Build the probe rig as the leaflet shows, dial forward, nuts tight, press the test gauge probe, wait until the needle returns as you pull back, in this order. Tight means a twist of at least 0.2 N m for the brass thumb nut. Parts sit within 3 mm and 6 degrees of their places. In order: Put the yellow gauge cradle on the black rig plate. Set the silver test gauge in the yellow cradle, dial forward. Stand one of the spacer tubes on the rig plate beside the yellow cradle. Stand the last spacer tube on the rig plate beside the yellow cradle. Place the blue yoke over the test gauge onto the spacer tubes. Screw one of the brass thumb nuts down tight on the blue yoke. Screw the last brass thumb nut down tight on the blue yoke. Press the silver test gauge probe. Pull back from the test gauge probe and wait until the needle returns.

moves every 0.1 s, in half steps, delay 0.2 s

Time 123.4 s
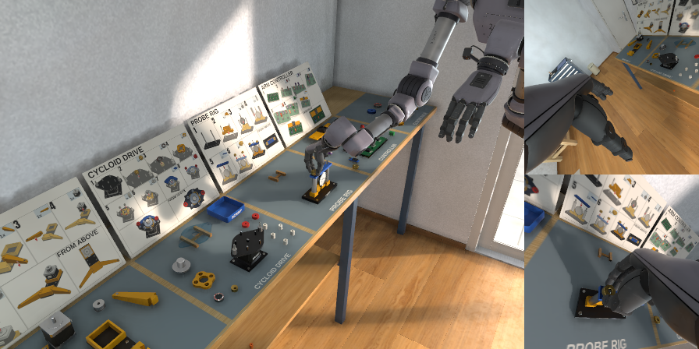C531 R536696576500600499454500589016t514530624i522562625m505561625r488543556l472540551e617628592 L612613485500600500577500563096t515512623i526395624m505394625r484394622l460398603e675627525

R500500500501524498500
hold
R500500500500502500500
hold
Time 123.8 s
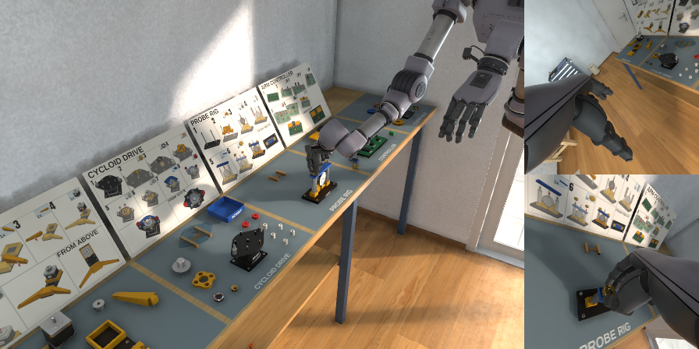C531 R536696576500600500475500597016t513530624i522562625m505561625r488543556l472540551e612624588 L612613485500600500577500563096t515512623i526395624m505394625r484394622l460398603e675627525

Rt508536483
Rt506528489i499487495m500485493
Rt502510498i500495499m500495498
Rt499500500i500501500m500501500
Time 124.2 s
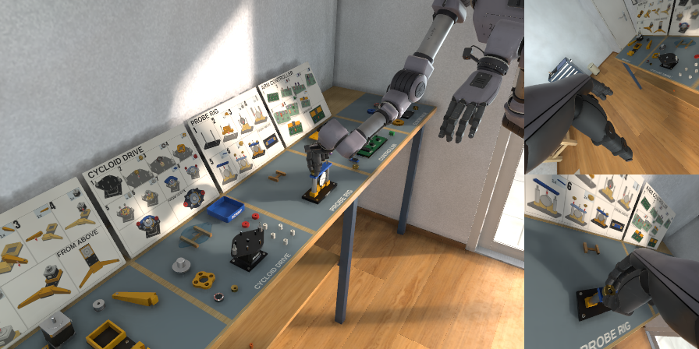C531 R536696576500600500475500597017t514530624i522562625m505562625r488543556l472540551e612624588 L612613485500600500577500563096t515512623i526395624m505394625r484394622l460398603e675627525

Rt500500499
Rt500500499i500501500
Rt501500500i500501500m500500499
Rt501498500i500503500m500502500
Rt501494500i501507500m500507500r500499503l500499502
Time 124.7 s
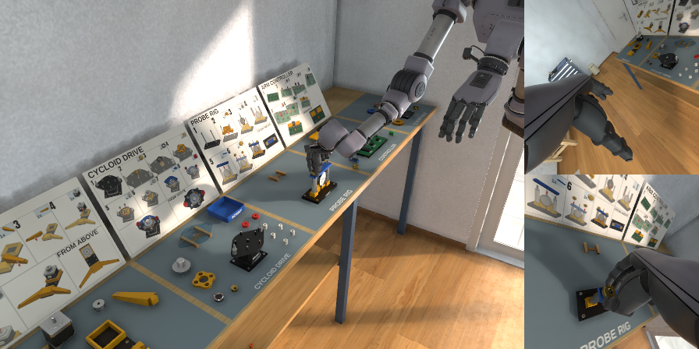C531 R536696576500600500475500597022t513527624i522564625m505564625r488543556l472540551e612624588 L612613485500600500577500563096t515512623i526395624m505394625r484394622l460398603e675627524

Rt501492500i501509500m500511500r500499505l501498505
Rt501495500m500507500r500499505l501498506
Ri500502500r500499506l500499505
Rr500499505l500500503
Rr500499504l500500502
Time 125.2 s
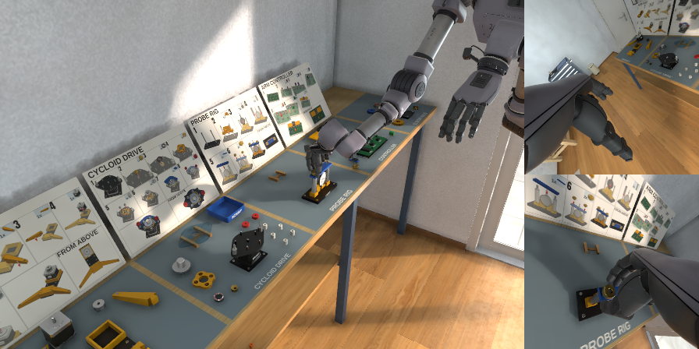C531 R536696576500600500475500597038t514520624i523574625m505573625r488541561l473538556e612624588 L612613485500600500577500563096t515512623i526395624m505394625r484394622l460398603e675627524

Rt501500501
Rl500500501
hold
hold
R500500500500486500500
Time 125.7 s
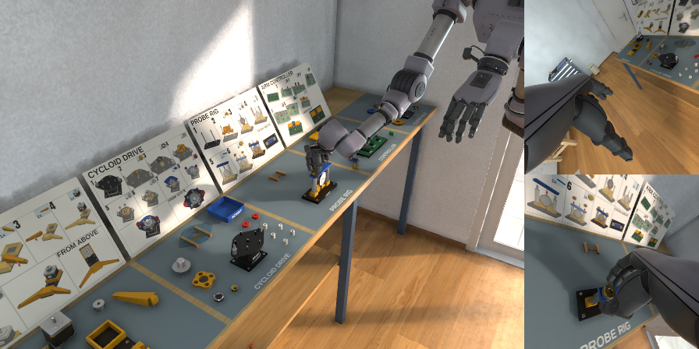C531 R536696576500600500475500597038t515520625i523573625m505573625r489540566l473538559e612624588 L612613485500600500577500563096t515512623i526395624m505394625r484394622l460398603e675627524

R500500500500468500500
R502500501500446500500
R500500500500428500500
R502502501500424500500
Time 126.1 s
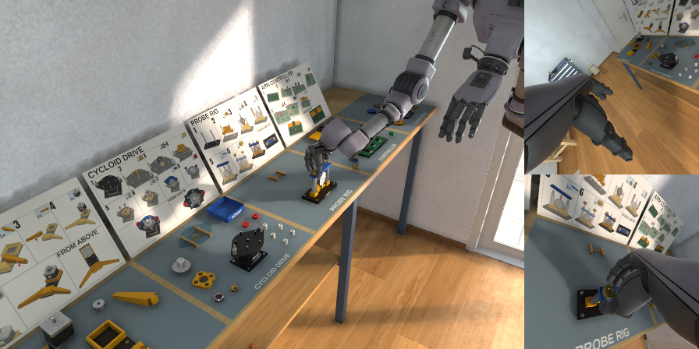C531 R536696576500600500459500591038t515520625i523573625m505573625r489540566l473538559e615626590 L612613485500600500577500563096t515512623i526395624m505394625r484394622l460398603e675627524

R500500500499420502500
R500500500497420501500
R499500502499422502500
R499500502499420502500
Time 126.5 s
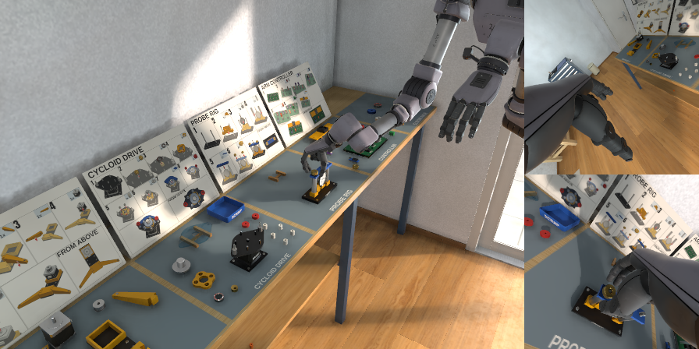C531 R536696576501600500411501546038t515520625i523573625m505573625r489540566l473538559e629637605 L612613485500600500577500563096t515512623i526395624m505394625r484394622l460398603e675627524

R500500500498422499500
R499498502497438501500
R498498499497458501500
R500500500500480500500
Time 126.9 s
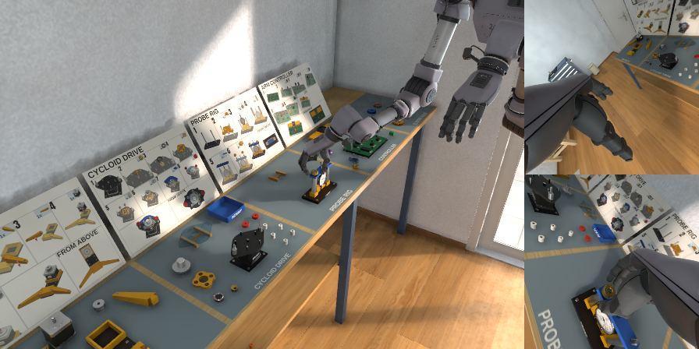C531 R536696576500600500400500498038t515520625i523573625m505573625r489540566l473538559e632639614 L612613485500600500577500563096t515512623i526395624m505394625r484394622l460398603e675627524

Rt500503500m500499501
Rt500506500i500497501m500496501
Rm500495500
Rt500505500i500495500m500494500
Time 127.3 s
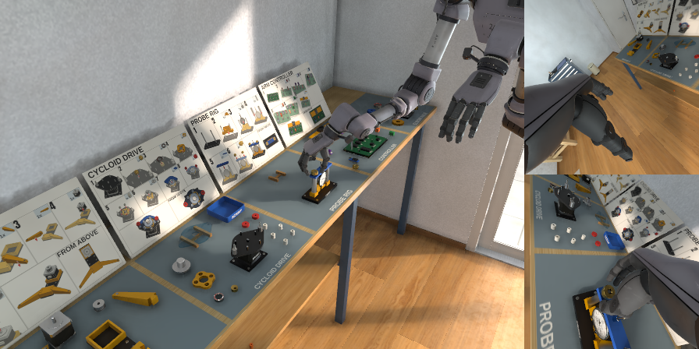C531 R536696576500600500401500484034t515523625i523572625m505572626r489540566l473538559e632639618 L612613485500600500577500563096t515512623i526395624m505394625r484394622l460398603e675627524

Rt500505500i499493500m500494500
Rt500505500i499494500m500494500
Rt500500499i499494500m500494500
Rt500499499i499493499m500494499
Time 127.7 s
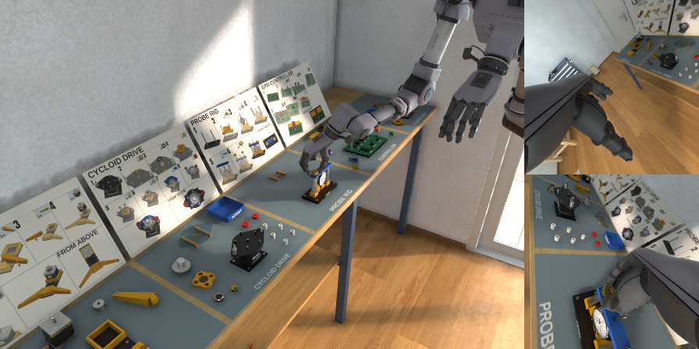C531 R536696576500600500401500485023t515527625i522566626m505565626r489540566l473538559e632639618 L612613485500600500577500563096t515512623i526395624m505394625r484394622l460398603e675627525

Rt500509498i500495498m500497498
Rt502525492i499490496m500491495r500500498l500500498
Rt504538484i499484493m500485492r500500497
Rt505541481i498480492m500482491r500500497l500500497
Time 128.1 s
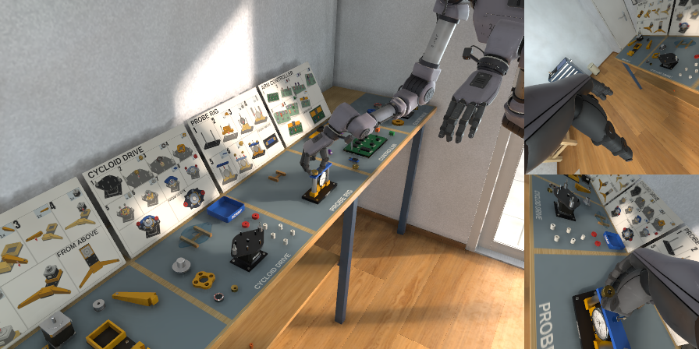C531 R536696576500600500401500485019t515528624i522562625m505562625r489540566l473538559e632639618 L612613485500600500577500563096t515512623i526395624m505394625r484394622l460398603e675627524

Rt506539482r500500497
R498500499500502500500r500500497l500500498
R497500501500518500500r500500497l500500498
R497500501500534500500t507539481r500501497l500500498
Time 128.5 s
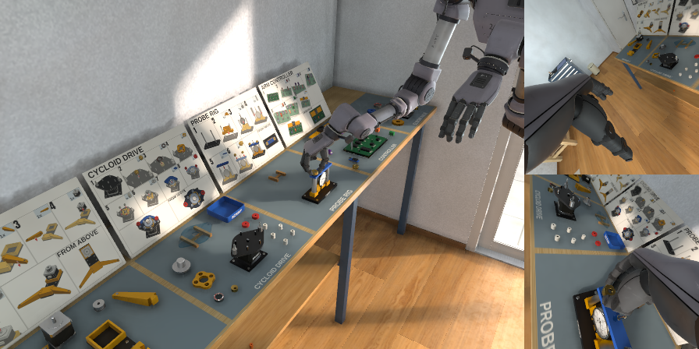C531 R536696576500600500401500485017t514530624i522562625m505561625r489540561l473538556e632639618 L612613485500600500577500563096t515512623i526395624m505394625r484394622l460398603e675627525

R500500500500542500500
R499500502500544500500r500501498l500501498
R499500502500544500500
R499500502500544500500
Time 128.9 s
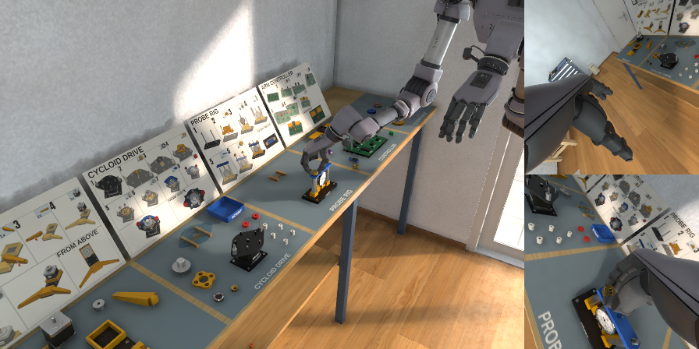C531 R536696576500600500401500510017t513530624i522562625m505562625r488541558l473538554e632639614 L612613485500600500577500563096t515512623i526395624m505394625r484394622l460398603e675627525

R499500502500544500500t509539481r500501499l500501498
R499500502502544501500
R499500502503544499500
R498500499500544500500t511539481r500501499l500501500
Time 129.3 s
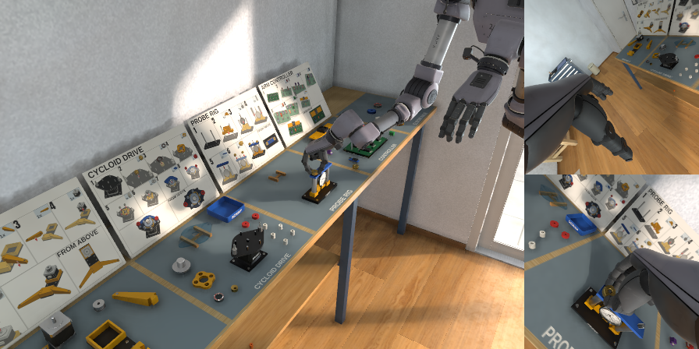C531 R536696576500600500411500545016t511530624i522562625m505561625r488542557l472539551e629637606 L612613485500600500577500563096t515512623i526395624m505394625r484394622l460398603e675627525

R498500499500542500500
R498500499500540500500t514539481
R498500499500532500500
R499500497501522498500t516539480
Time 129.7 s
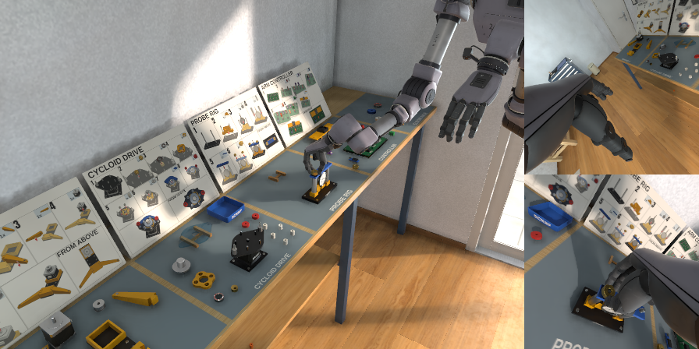C531 R536696576499600500429500571016t509531624i522562625m505561625r488543556l472540551e624634599 L612613485500600500577500563096t515512623i526395624m505394625r484394622l460398603e675627525

R499500497501516498500
R498498499498514499500
R500500500498516499500
R500500500500516500500
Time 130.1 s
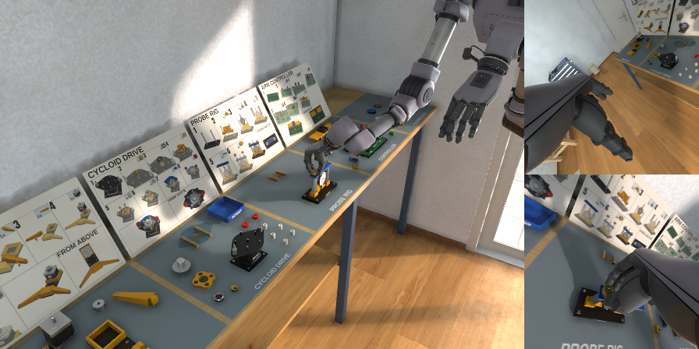C531 R536696576500600500440500580016t514530624i522562625m505561625r488543556l472540551e622632596 L612613485500600500577500563096t515512623i526395624m505394625r484394622l460398603e675627525

R500500500500516500500
R500500500500516500500
R500500500500498500500
hold
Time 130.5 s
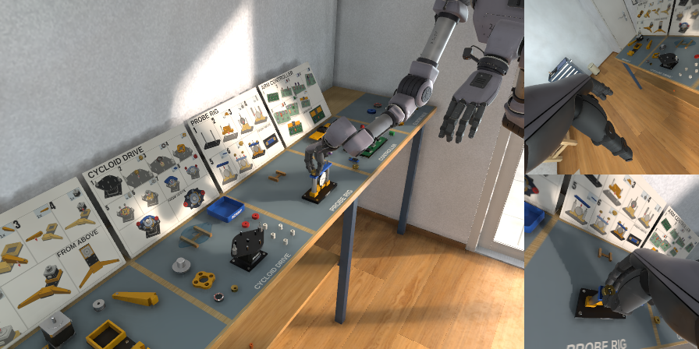C531 R536696576500600499447500585016t514530624i522562625m505561625r488543556l472540551e620631594 L612613485500600500577500563096t515512623i526395624m505394625r484394622l460398603e675627525

hold
hold
hold
Rt509530488i499484494m500486493
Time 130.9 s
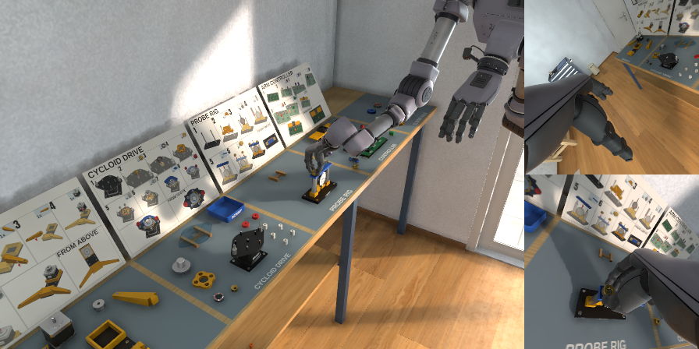C531 R536696576500600500445500583016t515530624i522562625m505561625r488543556l472540551e620631595 L612613485500600500577500563096t515512623i526395624m505394625r484394622l460398603e675627524

Rt503511497i499495498m500495498
Rt500499500i500501500m500501500
hold
Ri500501500
Rt501500500i500501500m500501500
Rt501498500i500503500m500503500
Rt501494500i501507500m500507500r500499503l500499502
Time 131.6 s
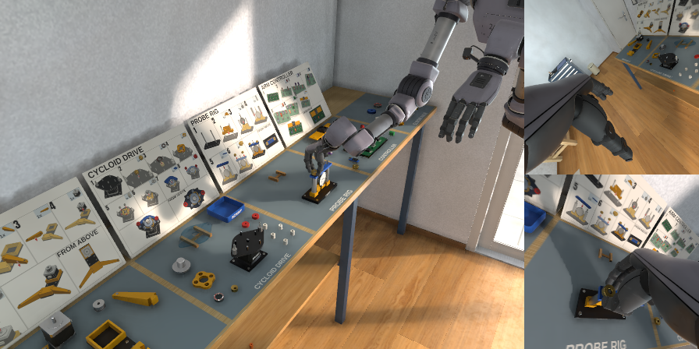C531 R536696576500600500445500584021t514528624i522564625m505563625r488543556l472540551e620631595 L612613485500600500577500563096t515512623i526395624m505394625r484394622l460398603e675627524

Rt501491500i501509500m500509500r500497506l500499504
Rt500494500r500497507l500499504
Rt500498500i500502500r500499506l500499504
Rr500500504l500499504
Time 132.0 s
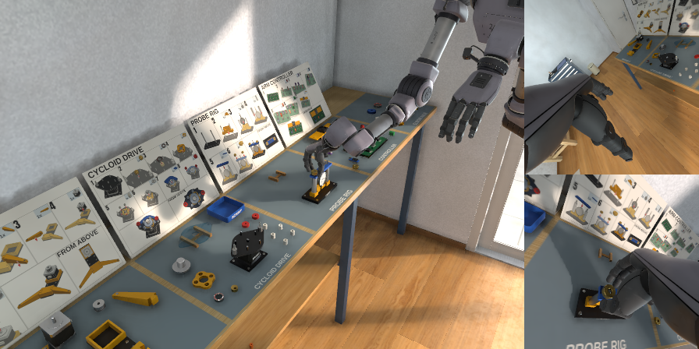C531 R536696576500600500445500584038t515520624i523573625m505573625r489540561l473539555e620631594 L612613485500600500577500563096t515512623i526395624m505394625r484394622l460398603e675627524

R500498500l500499503
R500488500l500499502
R500476500r500500501
R500460500
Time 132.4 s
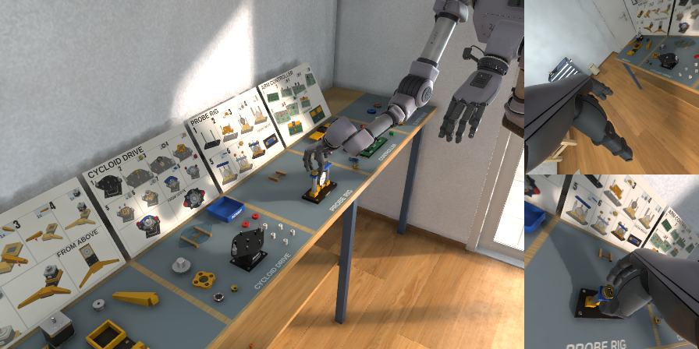C531 R536695576500600499445500584038t515520624i523573625m505573625r489540565l473538559e620631594 L612613485500600500577500563096t515512623i526395624m505394625r484394622l460398603e675627524

R500446500
R500452500
R500470500
R500486500
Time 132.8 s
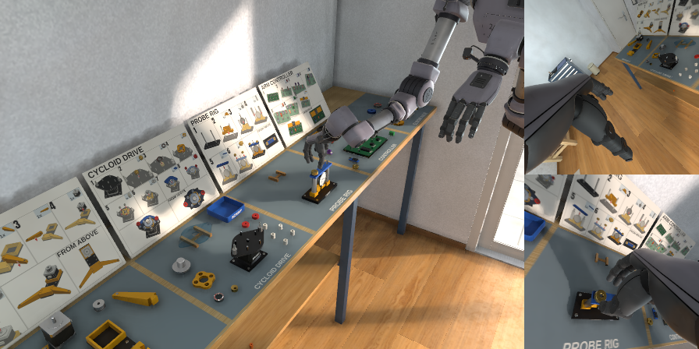C531 R536685576499600499445500584038t515520624i523573625m505573625r489540566l473538559e622632596 L612613485500600500577500563096t515512623i526395624m505394625r484394622l460398603e675627524

hold
hold
hold
R511500512500494500500
R525500527500488500500
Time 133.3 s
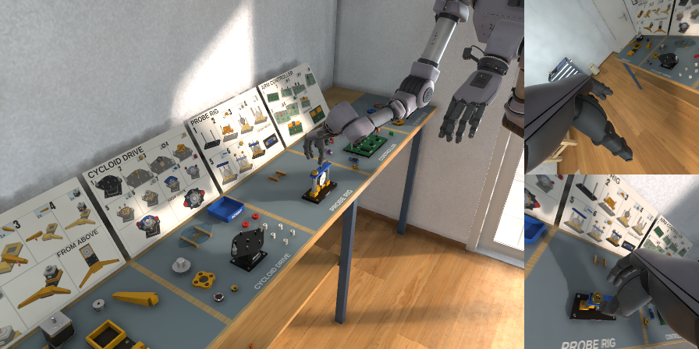C531 R536683576500600499445500584038t515520624i523573625m505573625r489540566l473538559e621632596 L612613485500600500577500563096t515512623i526395624m505394625r484394622l460398603e675627524

R547502549500478500500
R564500568500468500500
R579502586500462500500
R585502592500460500500
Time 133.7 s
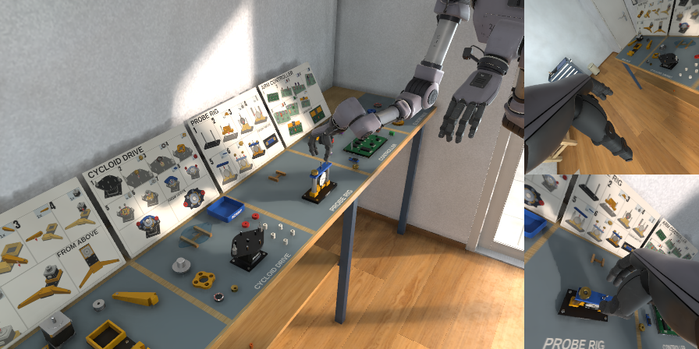C531 R543683584499600499435500576038t515520624i523573625m505573625r489540566l473538559e629636603 L611613485500600500577500563096t515512623i526395624m505394625r484394622l460398603e675627524

R588508595502458501500
R588520595503456499500
R585552592501458498500
R585582592498458499500
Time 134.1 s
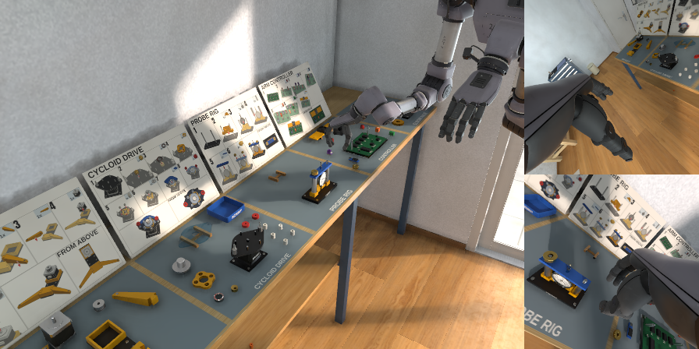C531 R562684604499600500415499552038t515520624i523573625m505574625r489540566l473538559e652641629 L612613485500600500577500563096t515512623i526395624m505394625r484394622l460398603e675627524

R578600583498462499500
R564600568500470500500
R544582546500480500500
R523556525498490499500
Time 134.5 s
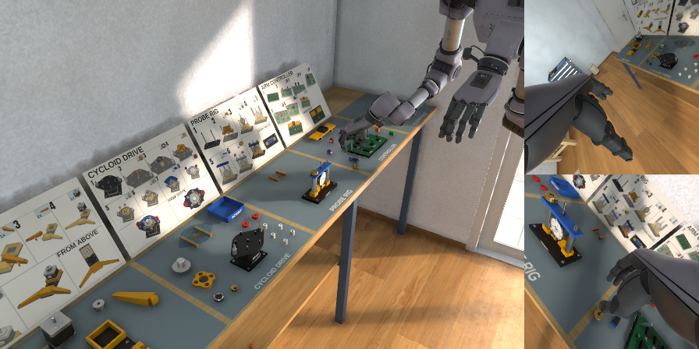C531 R581705624500600500402500522038t515520624i523573625m505574625r489540566l473538559e671630659 L612613485500600500577500563096t515512623i526395624m505394625r484394622l460398603e675627524

R508538509
R501522503
R500510500
hold
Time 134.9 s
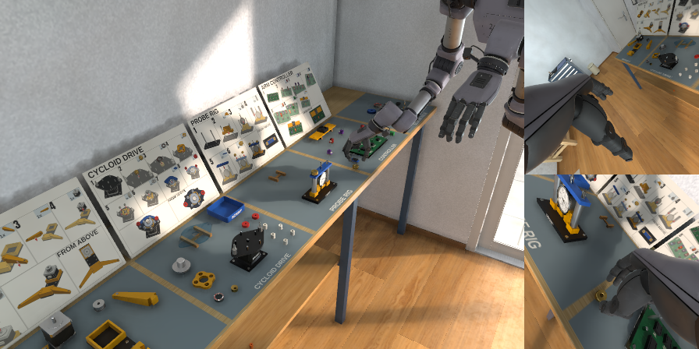C531 R584714627500600500402500518038t515520624i523573625m505574625r489540566l473538559e672629661 L612613485500600500577500563096t515512623i526395624m505394625r484394622l460398603e675627524

hold
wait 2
R497506501502496501500
R495514503502494501500
R497526501
